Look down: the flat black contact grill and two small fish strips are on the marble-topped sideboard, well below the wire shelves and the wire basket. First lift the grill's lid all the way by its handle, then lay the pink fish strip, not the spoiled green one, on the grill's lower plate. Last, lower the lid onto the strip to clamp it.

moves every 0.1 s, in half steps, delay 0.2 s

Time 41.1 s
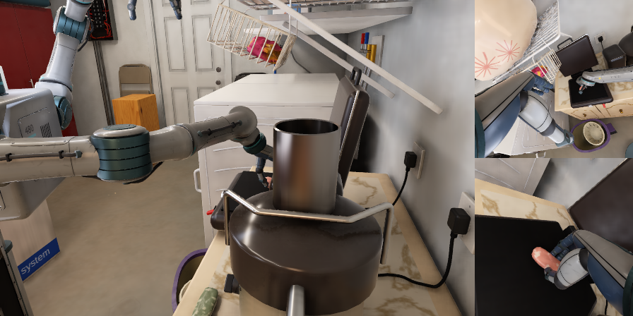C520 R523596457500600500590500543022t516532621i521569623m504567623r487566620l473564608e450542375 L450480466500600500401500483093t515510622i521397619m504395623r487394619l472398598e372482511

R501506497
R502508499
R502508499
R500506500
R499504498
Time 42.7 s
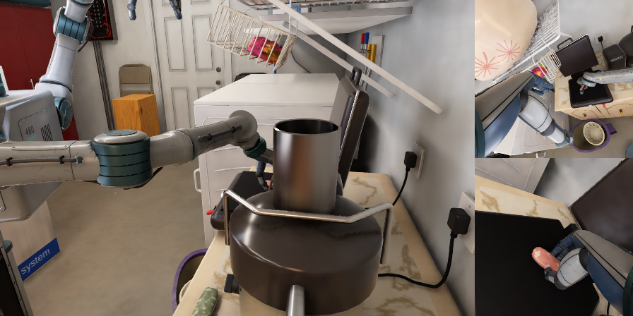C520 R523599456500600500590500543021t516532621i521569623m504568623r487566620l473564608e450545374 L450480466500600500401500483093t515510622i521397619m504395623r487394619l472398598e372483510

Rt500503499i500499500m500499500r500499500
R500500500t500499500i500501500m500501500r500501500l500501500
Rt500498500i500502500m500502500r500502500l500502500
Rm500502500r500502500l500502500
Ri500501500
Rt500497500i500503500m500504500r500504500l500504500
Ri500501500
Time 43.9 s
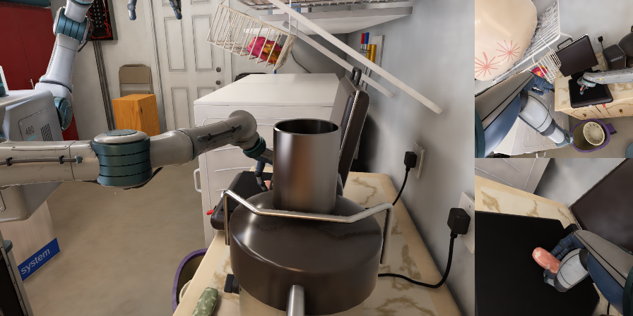C520 R523599457500600500590500543032t516526621i521573623m504573623r487573620l473572608e450545374 L450480466500600500401500483093t515510622i521397619m504395623r487394619l472398598e372483510

hold
Rt500495500i500503500m500503500r500503499l499504499
R498498501
R498496501
Ri500501500
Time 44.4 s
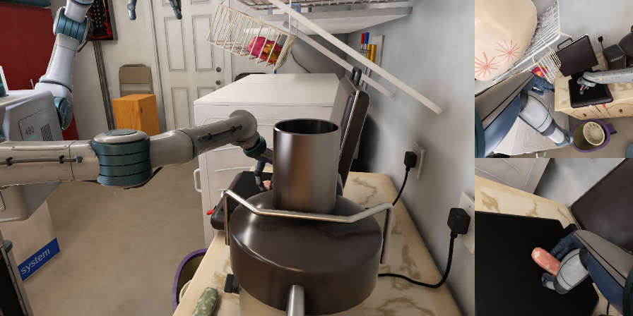C520 R523599456500600500590500543044t515518622i521577623m504577623r487579619l472579607e450545374 L450480466500600500401500483093t515510622i521397619m504395623r487394619l472398598e372483510

hold
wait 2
R500494500t500497500i500503500m500503500r500502500l500503499
R500486500t500494500i500505500m500505500r500505500l500505499
R502474499i500505500
R500462496t500495500i500505500m500505500r500505500l500504499
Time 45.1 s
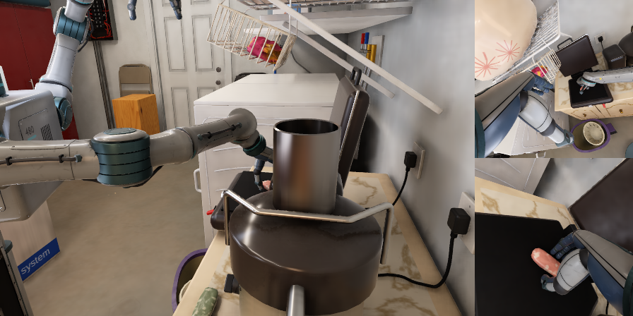C520 R523597457500600500590500543050t515515622i521580623m504580623r487581619l472582606e450544374 L450480466500600500401500483093t515510622i521397619m504395623r487394619l472398598e372483510

R498448489505504497500
R499436482511510491500
R499426475516516488500
R500420468518518487500
R505416465519518484500
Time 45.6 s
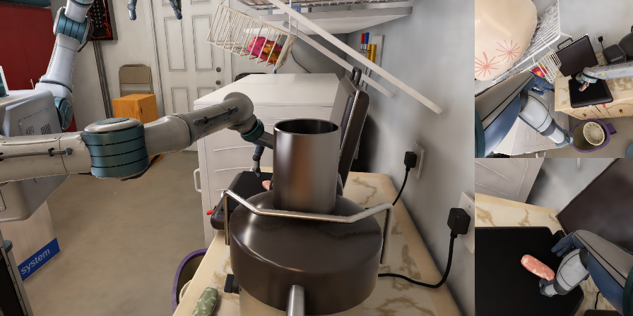C520 R523584454505600505592493538062t515509622i521586623m504586623r487587619l472587605e451538369 L450480466500600500401500483093t515510622i521397619m504395623r487394619l472398598e372483510

R508414465519518484500
R509414467520520486500
R511418468519520484500
R517420465519518484500e492488466
R520420463519518484500
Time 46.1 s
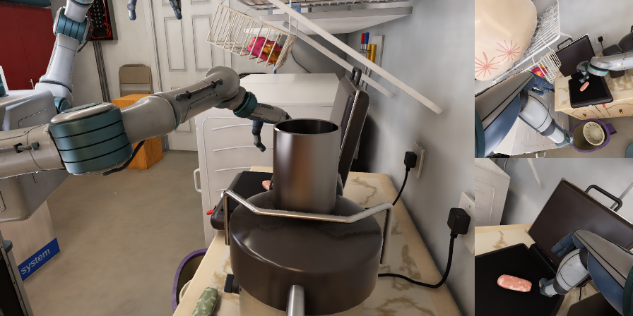C520 R525560445522595522595474517062t515509622i521586623m504586623r487587619l472587605e449530355 L450480466500600500401500483093t515510622i521397619m504395623r487394619l472398598e372483510

R525424463520520486500
R526424464519520484500
R529424467519520484500
R534424471520520483500
R543430475520520483500e500494507
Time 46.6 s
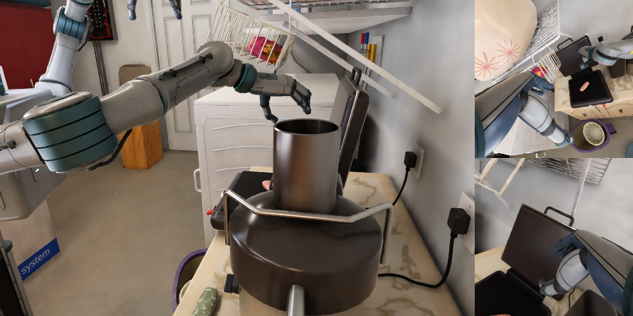C520 R532538435540586533591459494062t515509622i521586623m504586623r487587619l472587605e446525347 L450480466500600500401500483093t515510622i521397619m504395623r487394619l472398598e372482511

R550438478519518484500e506502518
R557454483513512490500
R561468485506506494500
R554484494502502496500
R543496498
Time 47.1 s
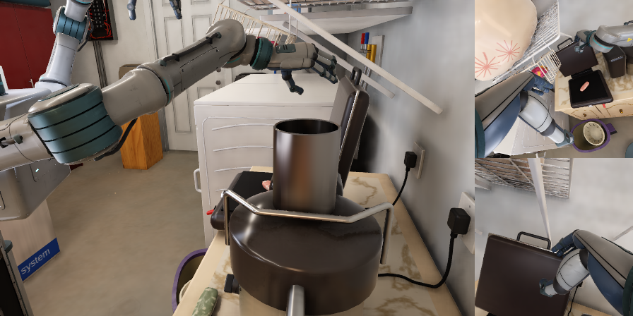C520 R546521429555574538583452473062t515509622i521586623m504586623r487587619l472587605e447523351 L450480466500600500401500483093t515510622i521397619m504395623r487394619l472398598e372482511

R531502498
R519502496
R508500498
hold
hold
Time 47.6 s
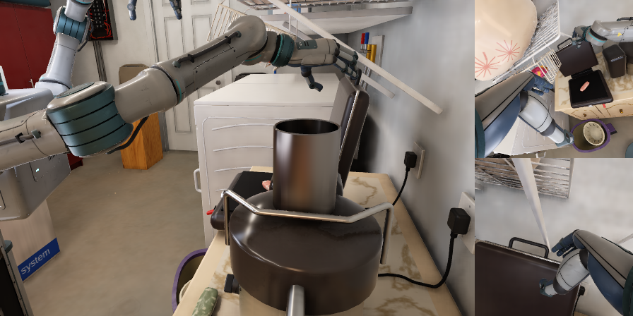C520 R555520428556573538583451473062t515509622i521586623m504586623r487587619l472587605e448524358 L450480466500600500401500483093t515510622i521397619m504395623r487394619l472398598e372482511

hold
R508502498
R518506494
R527510494
R530512496
R534514499
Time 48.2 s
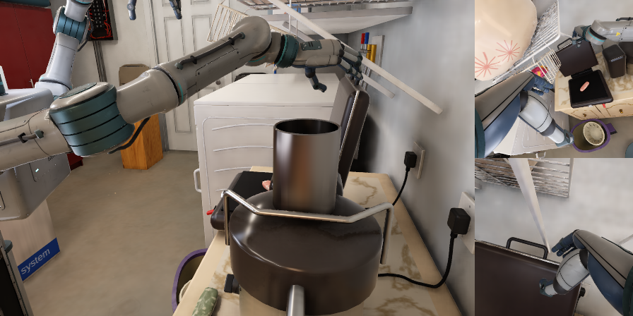C520 R558520427556573538583451473062t515509622i521586623m504586623r487587619l472587605e448524359 L450480466500600500401500483093t515510622i521397619m504395623r487394619l472398598e372482511

R533514501
R525512507
R516512512
R508510514
R501506513i500499500r500499500
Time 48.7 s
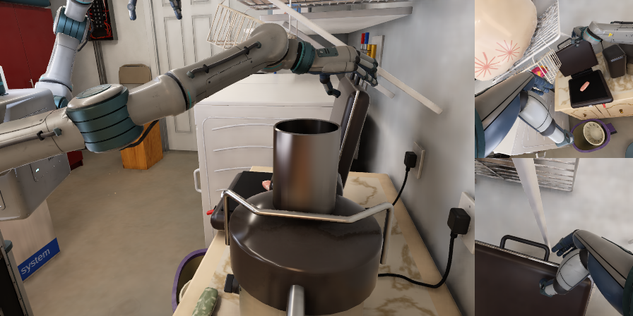C520 R566524428556573539583451473062t515509622i521586623m504586623r487587619l472587605e449526368 L450480466500600500402500483093t515510622i521397619m504395623r487394619l472398598e372482511

R494500510t500504500i500496500m500498500
R489498504t500502500i500498500r500498500l500499500
R487496501t500505500i500497500m500498500
R487494501t500511499i500494500m500496499r500493500l500494502
R486494504t501517498i500490500m500495499
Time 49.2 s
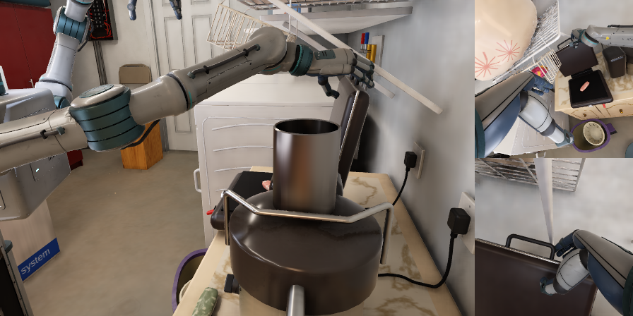C520 R565525431556573538583451473058t515512622i521584623m504585623r487585619l472587605e449526370 L450480466500600500401500483093t515510622i521397619m504395623r487394619l472398598e372482511

R483492507t500511498i500491500
R479492512t501509498i500490500m500497500
R478492513t500502500i500493500m500499500r500498500
R478490513t500503500i500492500m500499500r500497500
R477490516t500499500i500495500m500501500e499500491
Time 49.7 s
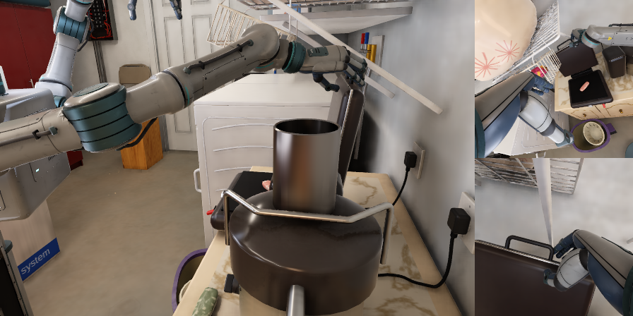C520 R561523431556573538583451472036t516528619i520579623m504579622r487579619l472581607e449525366 L450480466500600500401500483093t515510622i521397619m504395623r487394619l472398598e372482511

R476488519t500504499i501493500m500499500
R477488520t500503499i501494500r500501500
R477490520497500495500t500503499
R477490520495498491500t501513496i500483497m500489499r500497500l500490501
R480492521491498489500m500489499r500497500l500489501
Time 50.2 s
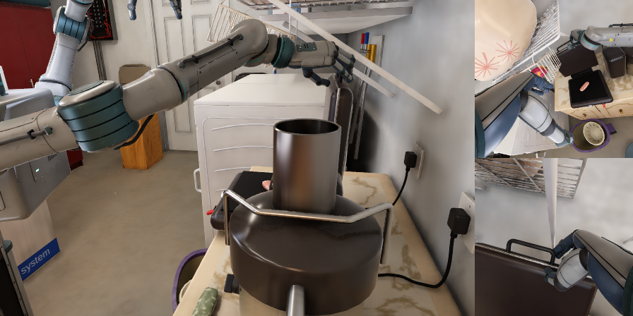C520 R556520434557573538582451472033t516530619i520577623m504578622r487578619l472581607e449524364 L450480466500600500402500483093t515510622i521397619m504395623r487394619l472398598e372482511

R479494524489498485500t501513496m500491499l500491501
R477494527490496483500t502514496r500497500
R475496533489494481500i502485498m500498500
R477496536488496479500t503516495
R479500535489496481500r500498500
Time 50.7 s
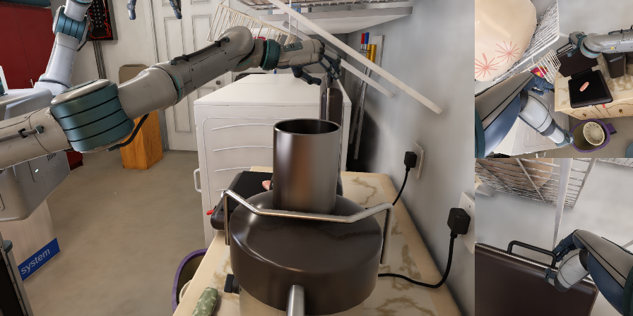C520 R551519436565569533576440476028t515529620i519575623m504569622r487574619l472570608e448523361 L450480465500600500401500483093t515510622i521397619m504395623r487394619l472398598e372482511

R481502532491496484500i500486498m501494498r500498500
R484504528492496486500
R484504528493498488500t501514496i500484498m501492498r500498500l500497500
R485502518496500493500t500505499i500489498m500495499r500498500l500495500
R486500513498498497500t500503500i500490498m500496500r500498500l500495500
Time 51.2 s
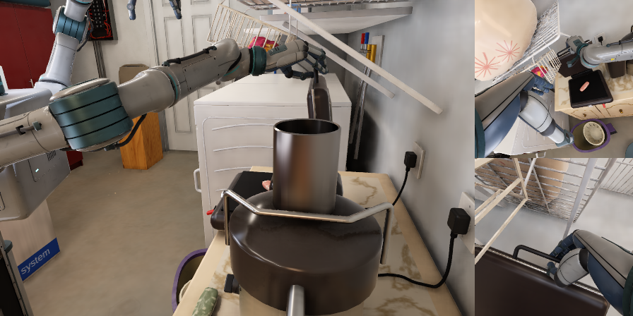C520 R546518443573561530567428483008t518543616i520565622m504566621r487571619l472569608e448522360 L450480466500600500402500483093t515510622i521397619m504395623r487394619l472398598e372482511

R488500511t501506498i500491498m500496500r500498500l500496500
R493500508499500498500t501508497r500498500l500497500
Rt502509496i500491498m500497499r500498500l500497500
Rm500498500r500498500l500497500
Rt502508497
